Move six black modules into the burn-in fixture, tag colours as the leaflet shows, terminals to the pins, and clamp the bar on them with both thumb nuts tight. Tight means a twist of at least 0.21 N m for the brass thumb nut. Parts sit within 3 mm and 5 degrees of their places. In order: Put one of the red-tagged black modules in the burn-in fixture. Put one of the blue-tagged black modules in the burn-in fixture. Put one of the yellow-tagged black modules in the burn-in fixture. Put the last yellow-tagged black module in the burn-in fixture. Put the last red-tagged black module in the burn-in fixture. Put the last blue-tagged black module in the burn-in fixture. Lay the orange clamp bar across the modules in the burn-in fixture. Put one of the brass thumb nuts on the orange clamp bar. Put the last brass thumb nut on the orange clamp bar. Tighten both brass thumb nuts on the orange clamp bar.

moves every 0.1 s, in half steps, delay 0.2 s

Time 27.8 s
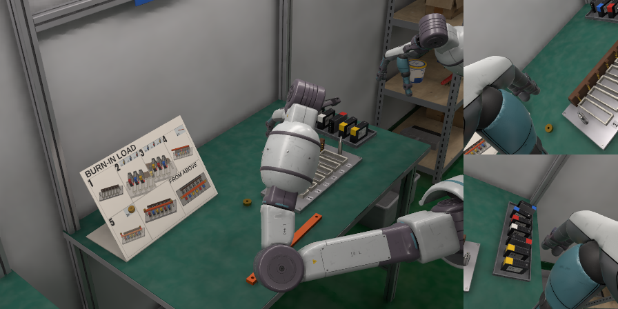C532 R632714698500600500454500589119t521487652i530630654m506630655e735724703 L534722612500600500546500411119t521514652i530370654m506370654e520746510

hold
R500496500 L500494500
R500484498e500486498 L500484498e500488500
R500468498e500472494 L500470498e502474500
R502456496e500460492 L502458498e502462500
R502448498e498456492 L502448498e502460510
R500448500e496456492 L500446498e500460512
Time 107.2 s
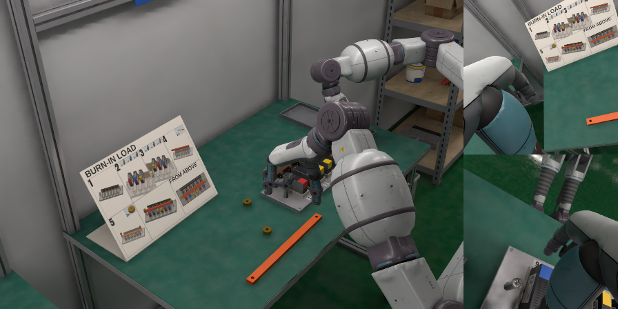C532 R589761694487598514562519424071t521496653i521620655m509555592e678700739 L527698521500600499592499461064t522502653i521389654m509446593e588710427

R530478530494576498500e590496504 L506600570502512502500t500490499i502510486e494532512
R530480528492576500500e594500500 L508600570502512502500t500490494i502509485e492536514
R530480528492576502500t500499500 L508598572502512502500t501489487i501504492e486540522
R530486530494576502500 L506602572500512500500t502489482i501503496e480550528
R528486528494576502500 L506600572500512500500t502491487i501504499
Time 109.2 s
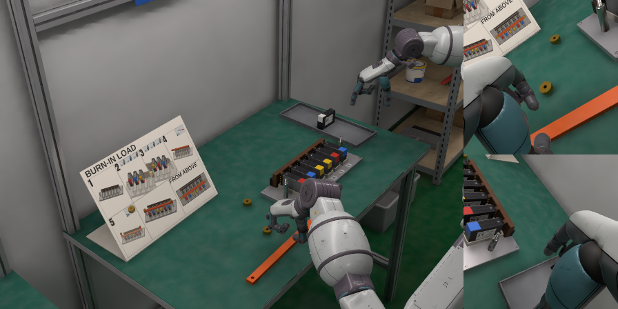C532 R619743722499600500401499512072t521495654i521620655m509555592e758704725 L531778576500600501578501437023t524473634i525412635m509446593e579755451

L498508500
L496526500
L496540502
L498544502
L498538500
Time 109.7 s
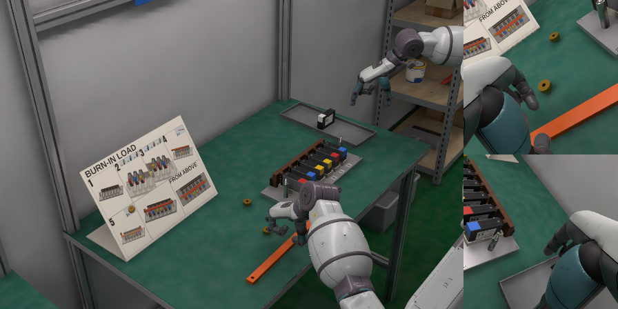C532 R619744722499600500401500512072t521495654i521620655m509555592e758704725 L530782576500600500578500437023t524473634i525412635m509446593e579756451

L500530498
L500518500
L500510500
L500506500
hold
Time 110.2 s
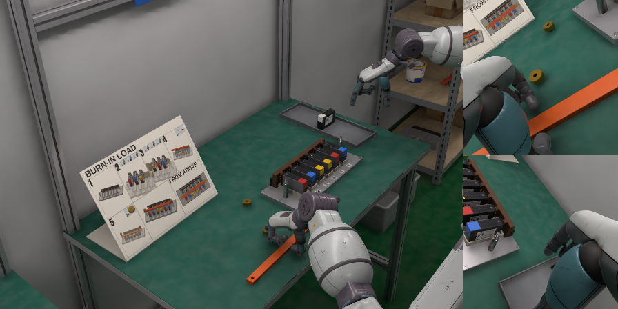C532 R619744722500600500401500512072t521495654i521620655m509555592e758704725 L530789576500600501578501437023t524473634i525412635m509446593e582759451

hold
Lt500499500i500502500
Lt500495500i500505500
Lt500492500i501508500
Lt500490500i501510500
Lt500491500i501510500
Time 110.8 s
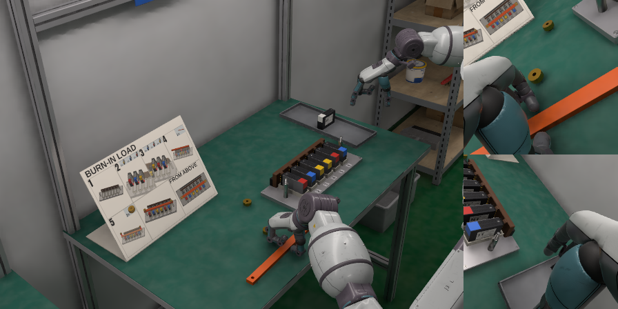C532 R619744722500600500401500512072t521495654i521620655m509555592e758704725 L530790576500600501578501437019t524470634i525415636m509446593e582759451

Lt500505500i501505500
Lt500505499i500502499
Lt501499497i501504496m500500497
Lt501492497i501507496m500501496
Lt501492497i502507496m500501496
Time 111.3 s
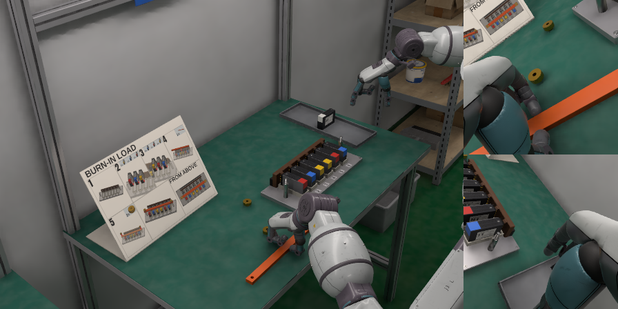C532 R619744722500600500401500512072t521495654i521620655m509555592e758704725 L530790576500600501578501437012t524468633i526424635m509446593e582759451

Lt500491497i501510497m500500496
Lm500500496
Li502511496m500500496
Lm500500496
Lm500500496
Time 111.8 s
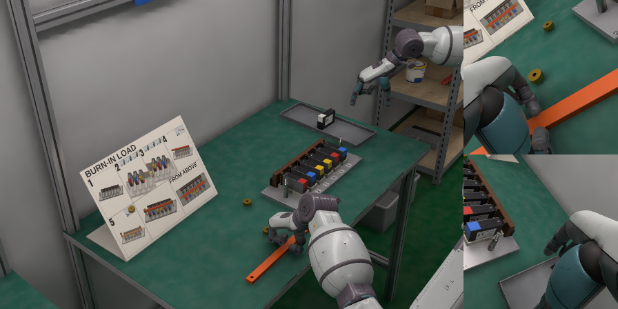C532 R619744722500600500401500512072t521495654i521620655m509555592e758704725 L530790576500600501578501437008t524464633i527425635m509446586e582759451

hold
L500498500m500499497
L500494500
L500488500
L500480500m500499499
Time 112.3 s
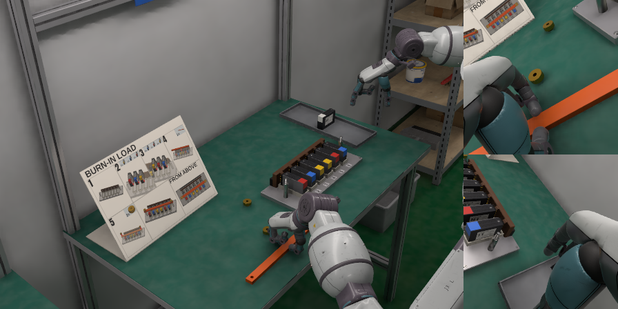C532 R619744722500600500401500512072t521495654i521620655m509555592e758704725 L530790576500600501578501437008t524464633i527425635m509445580e582759451

L500474500
L500468500
L500466500
L500466500
L500478500
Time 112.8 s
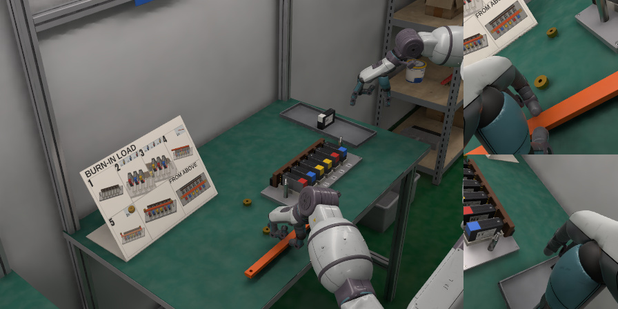C532 R619744722500600500401500512072t521495654i521620655m509555592e758704725 L530783576500600501578501437009t524464633i527425636m509444579e581757451

hold
hold
hold
L508488522e484502522
L518478548e468508550
L528468576
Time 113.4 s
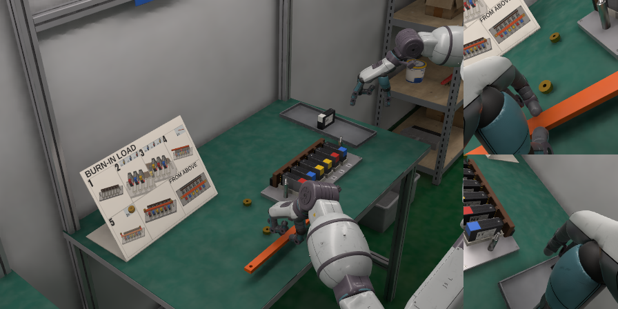C532 R619744722500600500401500512072t521495654i521620655m509555592e758704725 L530780576500600501578501437009t524464633i527425636m509444579e579756451

L534462592
L538454604
L540452608
L542454610
L540456610e455500632
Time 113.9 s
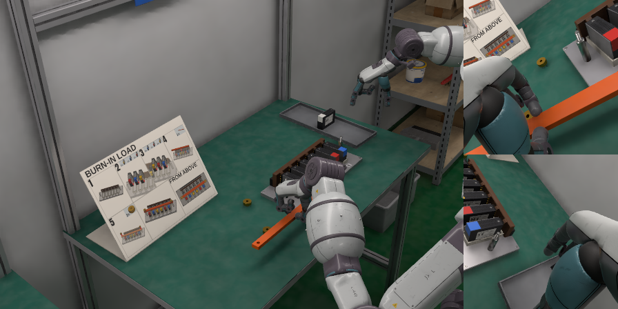C532 R619744722500600500401500512072t521495654i521620655m509555592e758704725 L537772595500600501578501437009t524464633i527425636m509444579e568761472

Re498508500 L539464612e461494630
L541470614e471494630
L541480618502500500500e481496630
L541486618e489496626
L541496616e497498622
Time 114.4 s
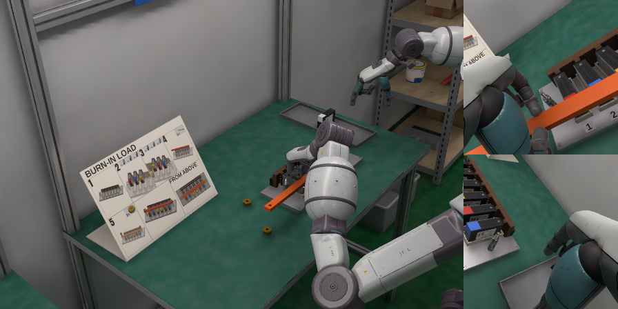C532 R619744722500600500401500512072t521495654i521620655m509555592e758705725 L547762625500600500578500437009t524464633i527425636m509444579e557761507

L541498614502500502500e505496616
L542502608e508488604
L538506598e494462580
L528516574e484450548
L516518550e484456526
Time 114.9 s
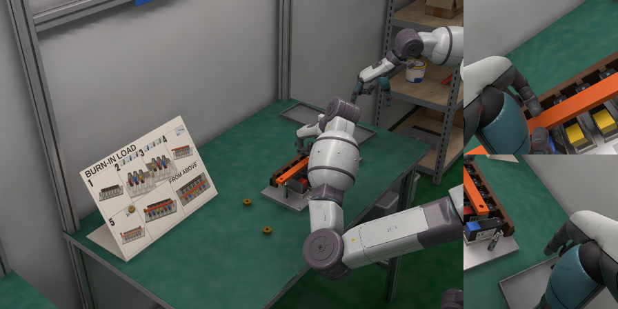C532 R619744722500600500401500512072t521495654i521620655m509555592e758705725 L558760655500600501578501437008t524464633i527425636m509444579e556759539

L506514524e490476508
hold
L500500498
hold
hold
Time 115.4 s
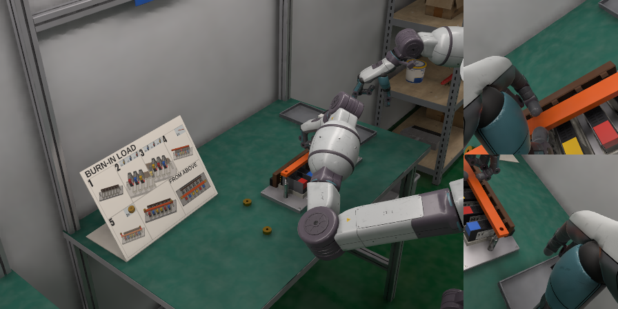C532 R619744722500600500401500512072t521495654i521620655m509555592e758705725 L562763668499600501578501437008t524464633i527425636m509444579e553751546

L498504498502498500500
L498506496
L498506494
L498504496
hold
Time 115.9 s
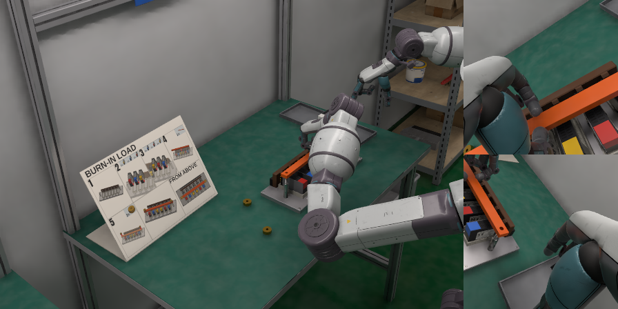C532 R619744722500600500401500512072t521495654i521620655m509555592e758705725 L562764667499600502578502438009t524464633i527425636m509444579e554752545

Lt502492497i502511494
hold
hold
L498504500
L498510500
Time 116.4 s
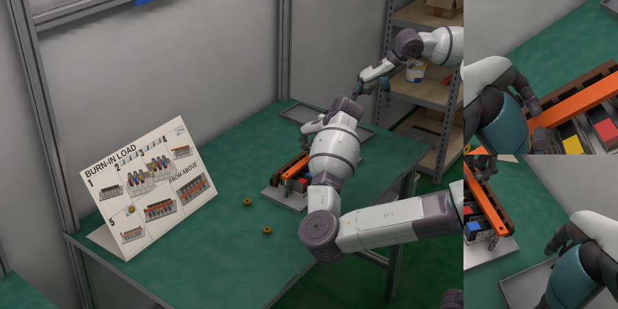C532 R619744722500600500401500512072t521495654i521620655m509555592e758705725 L561765667499600503578502438009t525464633i527425635m509444579e554752545

L500512500
L500508502
L500510502
L500512500
L500512500
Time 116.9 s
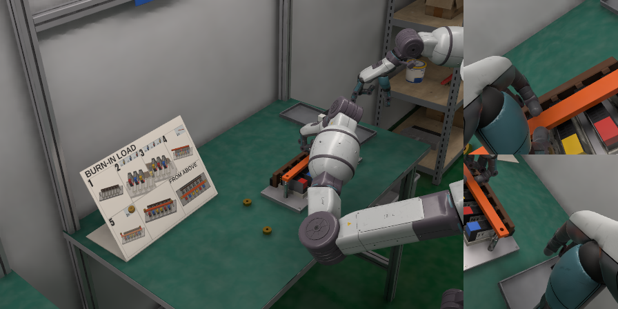C532 R619744722500600500401500512072t521495654i521620655m509555592e758705725 L561766667499600503578502438009t525464633i527425635m509444579e554753544

hold
hold
L500506502
L500502502500502498500
L500500502500504498500
L500498502498506498500
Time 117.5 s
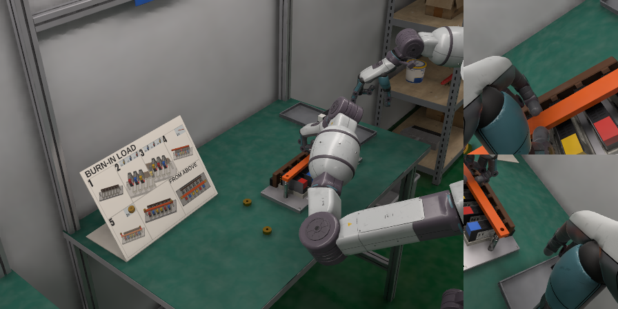C532 R619744722500600500401500512072t521495654i521620655m509555592e758705725 L561766667499600503578502438009t525464633i527425635m509444579e554753544

hold
hold
L500500500500502500500
hold
hold
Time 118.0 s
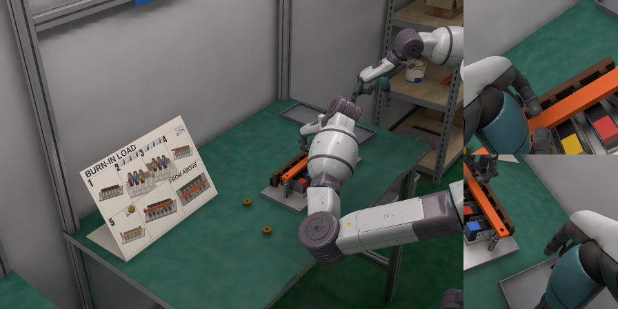C532 R619744722500600500401500512072t521495654i521620655m509555592e758705725 L561766667501600502576501435009t526464633i527425635m509444579e554753544

hold
L500498498
L500496498498502500500
hold
L498494500498502498500
hold
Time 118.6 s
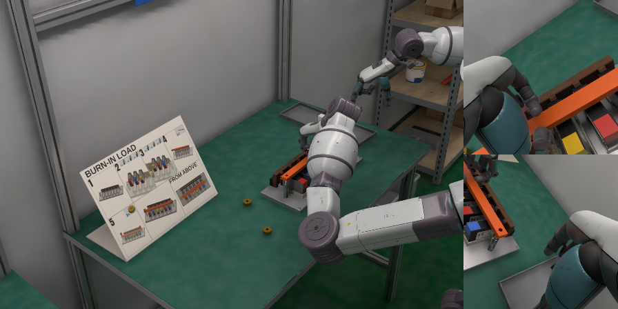C532 R619744722500600500401500512072t521495654i521620655m509555592e758705725 L561766667501600501575500434009t526464633i527425635m509444579e554753544

L500496500500502498500
L500498500
hold
hold
L500498500
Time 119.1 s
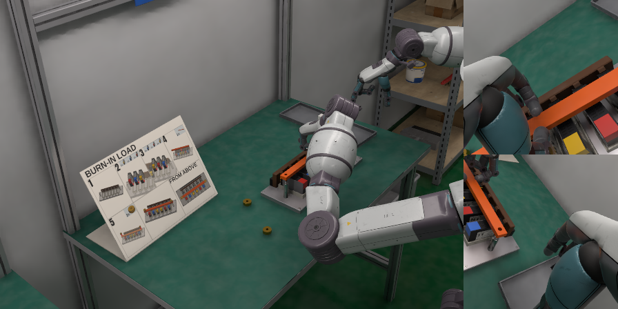C532 R619744722500600500401500512072t521495654i521620655m509555592e758705725 L561765667502600501575499433009t526464633i527425635m509444579e553752544

hold
Lt499492497
L502502500498500500500
L502504500
L502508500
L500508500
L500508500
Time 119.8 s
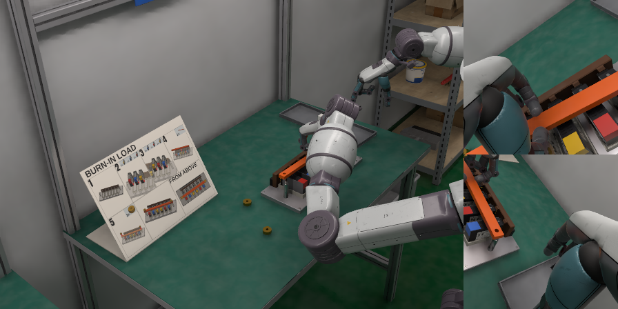C532 R619744722500600500401500512072t521495654i521620655m509555592e758705725 L561766667502600500575498433009t525464633i527425635m509444579e553752544

L500510500
hold
L498510500
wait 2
L500504500
L500500500
L498500500500496500500
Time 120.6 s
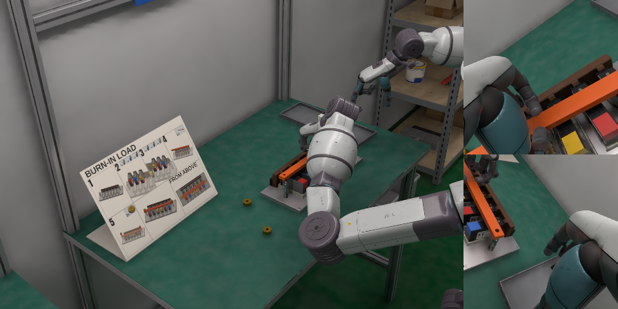C532 R619744722499600500401499512072t521495654i521620655m509555592e758705725 L561766667502600500575499433009t525464633i528425635m509444579e554753544

L498498500502492502500e500494502
hold
hold
L502502500500498500500
hold
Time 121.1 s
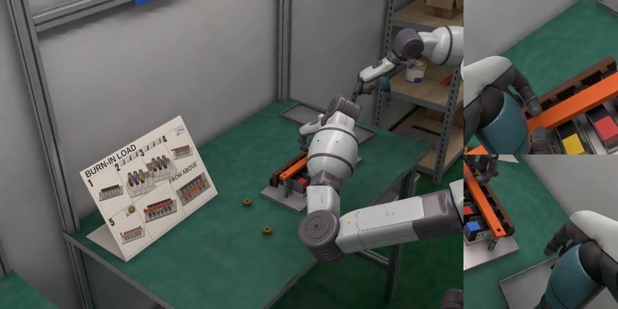C532 R619744722500600500401500512072t521495654i521620655m509555592e758705725 L561766667501600501577500436009t524464633i527425635m509444579e554752544

hold
L500496500
L500494500500498502500
L500492500
hold
L500496500500498500500
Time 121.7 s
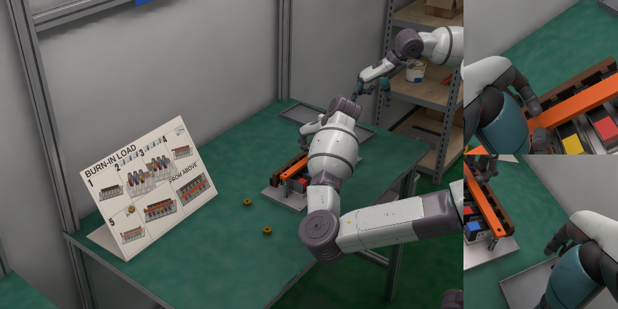C532 R619744722500600500401500512072t521495654i521620655m509555592e758705725 L561766667501600501578500437009t524464633i527425635m509444579e554752545

hold
hold
hold
L502504500500502498500
L502508500
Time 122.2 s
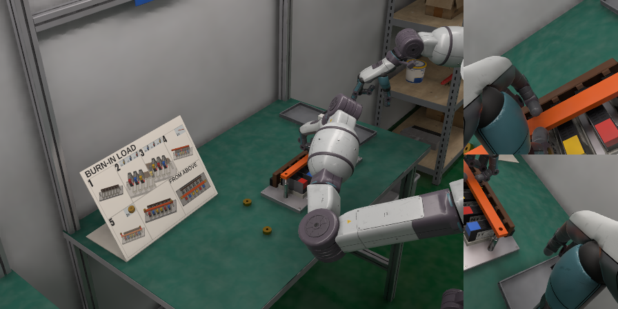C532 R619744722500600500401500512072t521495654i521620655m509555592e758705725 L561765667500600501579500438009t524464633i527425635m509444579e554752545

L500510500
L500508500
L500508500
L500508500
hold
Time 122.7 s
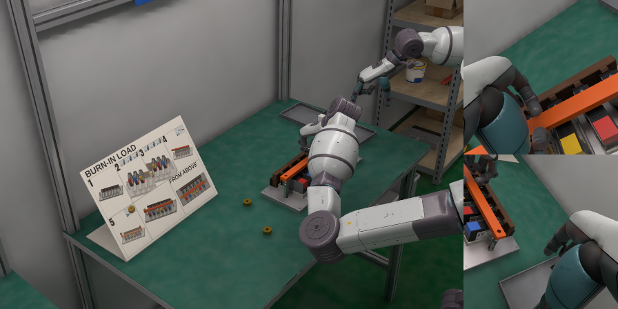C532 R619744722500600500401500512072t521495654i521620655m509555592e758705725 L561767667501600501578500438009t524464633i527425635m509444579e554753545

hold
hold
L500506500
L500512500502500498500
L500516500
L500512500t502492497
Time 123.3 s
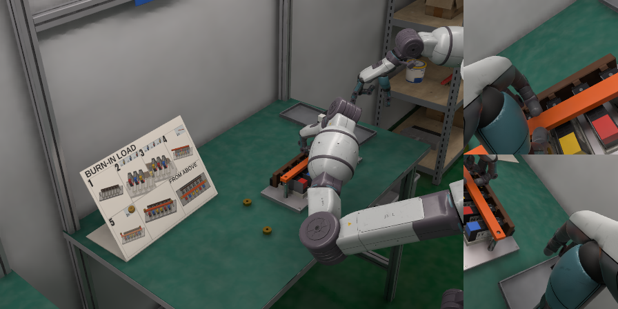C532 R619744722500600500401500512072t521495654i521620655m509555592e758705725 L561768667501600501578500438009t524464633i527425635m509444579e555754544

L500508500
L500506500t501494498i501508496
Lt500498499i500503499
Lt499500500i500499500
Lt499501500
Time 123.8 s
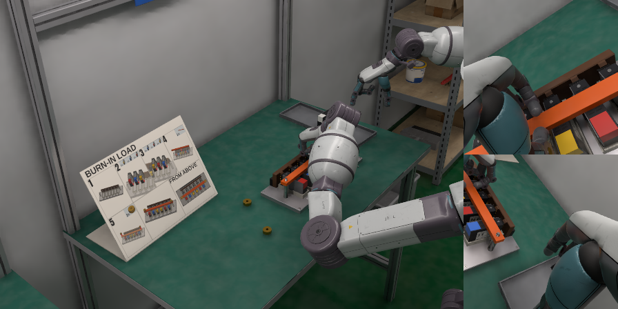C532 R619744722500600500401500512072t521495654i521620655m509555592e758705725 L561771667502600502578500437009t525464633i528425635m509444579e555756543

Li500499500
Lt500502500i500499500
Lt500504500i500497500
Lt500507501i499491500m500501504
Lt500509500i498489500m500500507
Lt500505500m500500507
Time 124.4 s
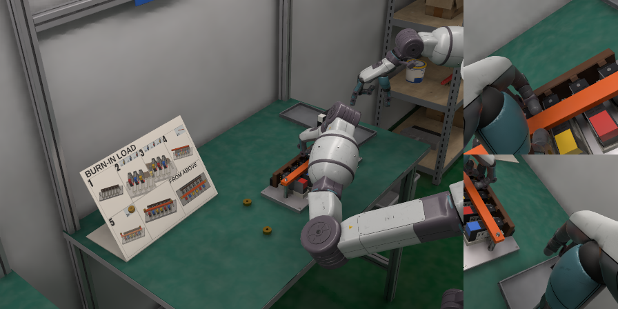C532 R619744722500600500401500512072t521495654i521620655m509555592e758705725 L561772667502600502578500438013t524467633i527422635m509444579e555756543

Lt500500499m500500507
Lm500501506
L500498500t500498500m500501505
L500488500
L500474500
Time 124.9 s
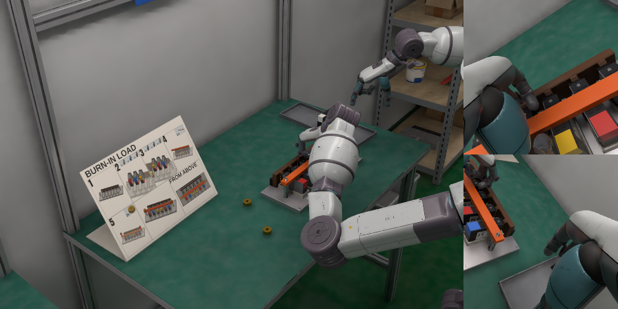C532 R619744722500600500401500512072t521495654i521620655m509555592e758705725 L561772667502600502578500438024t524473633i525412635m509445590e555756543

L500456500e482460510
L500442500e468430506
L500440500e474432510
L500446500e486456510
R500500500 L500470500500500500500
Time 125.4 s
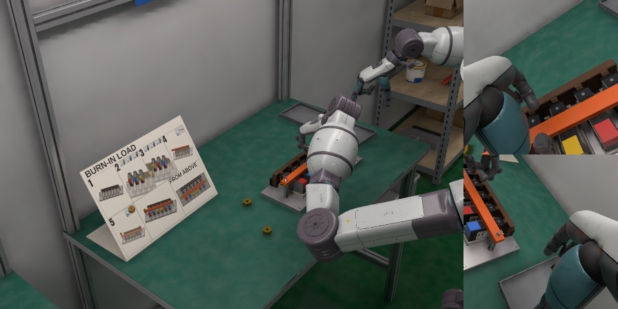C532 R619744722500600500401500512072t521495654i521620655m509555592e758705725 L561763667502600502578500438023t524473634i525412635m509446592e552748544

L500488500
hold
hold
hold
Lt500502504i499495506m499500505
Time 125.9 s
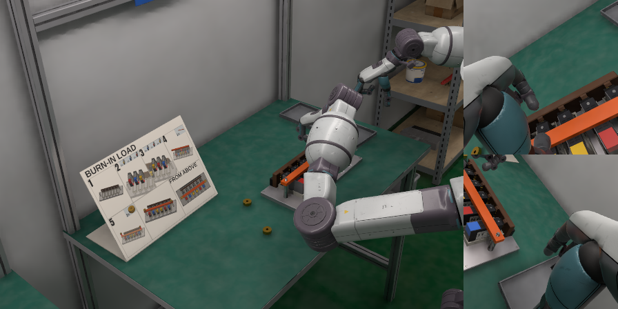C532 R619744722500600500401500512072t521495654i521620655m509555592e758705725 L561756667502600502578500438023t524473634i525412635m509446592e550742546

Lt500513514i501483516m498495525
Lt502528519i502469518m498469551
Lt501533513i505468509m500441551
Lt498525504i507483502m502433531
Lt496512499i506496500m502461509
Lt497506499i504497500m501480501
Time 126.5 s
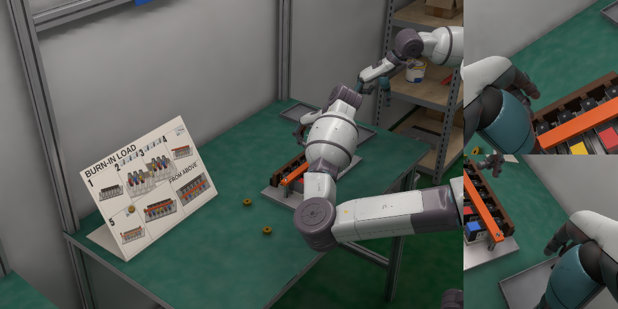C532 R619744722500600500401500512072t521495654i521620655m509555592e758705725 L561756667502600502578500438096t525505653i528375654m507402651e550742546

hold
Lm500495500
hold
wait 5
R502500502 L498500496t500498501i500501501
R516500516 L486498478t500490502i500506501m500503500
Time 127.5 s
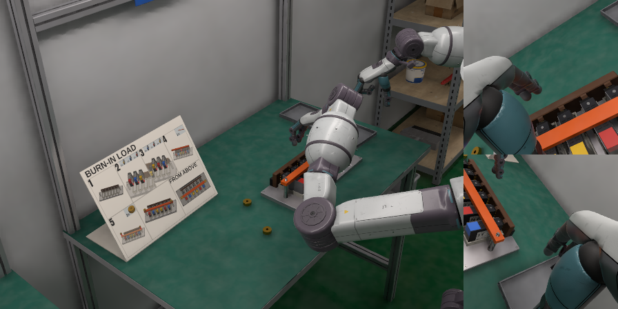C532 R619744722500600500401500512072t521495654i521620655m509555592e758705725 L561756667502600502578500438119t521514651i534371654m509370655e550742546

R530500532 L472496454t500487502i500510501m500507500
R548500550 L456494428t500486501i500510500m500510500
R558502560 L444492410t500490500m500511500e486496404
R562502566500500498500 L436492400498502500500t500491500i500506499m500510500e488492390
R556502562e534512474 L434494396t500491500i500508500m500510500e495492384
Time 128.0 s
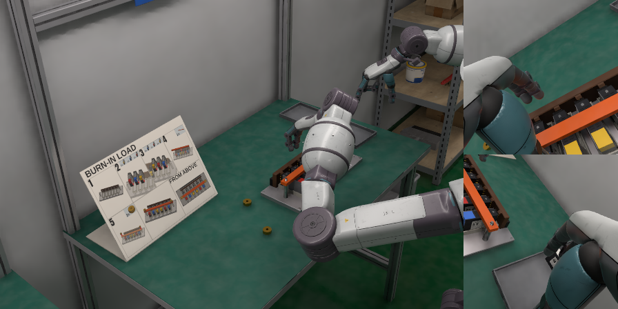C532 R626744730499600500401499511072t521495654i521620655m509555592e763706721 L555755656501600502578500438097t522499654i533383655m509379655e548743536

R546502552e526512480 L432502394498502500500t500490500i500510500m500510500e503496380
R534502538 L432512392498502500500t500491500i500510500m500511500e511500378
R520500520 L432522394498502500500t500492500i500510500m500511500e519502380
L434534396498502500500t500492500i500510500m500511500e525504384
L436542400t500492500i500511500m500511500e531506388
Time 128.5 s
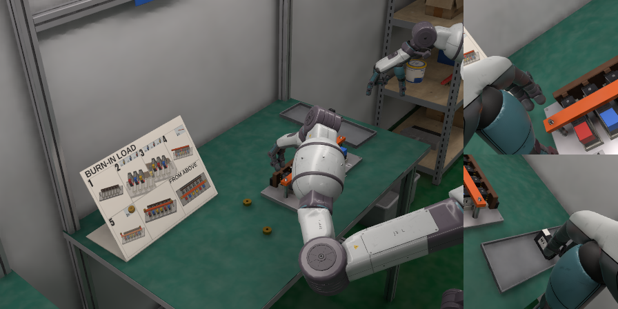C532 R638744744500600500401500511072t521495654i521620655m509555592e772708715 L538755628501600501577500436068t522485654i533397655m509396655e548742506

R498500500 L438548404t500493500i500505500m500505500e534506394
L442544412500502500500t500498500i500505500m500505500
L450544420t500501500i500502500m500501500
L462540438t500496499i500505499m500504499
L472536456t500498500i500501500m500501500
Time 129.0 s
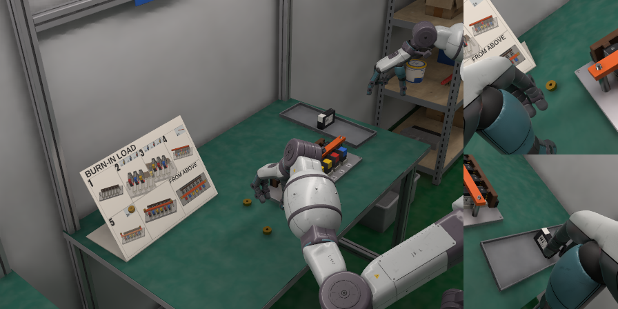C532 R639744744500600500401500511072t521495654i521620655m509555592e772708715 L522767603500600500576500435046t522476654i533409655m509408655e557743477

L486522478t500499500
hold
L500500500
hold
L500502500
